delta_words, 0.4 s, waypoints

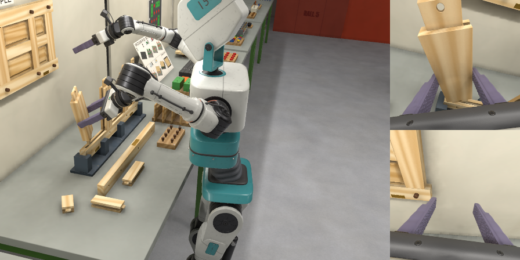R -481 518 1807, -83 50 26, 30 0 95, 82. L -393 691 1443, -81 55 19, 2 -31 95, 70. Base. Camera 939, 3 45 89, 100 -6 0

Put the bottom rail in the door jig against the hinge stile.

R right 0 tipaway 0 L right 4 down 6 away 42 tipnear 17 cw 11 tipleft 8 close 10 B500500500
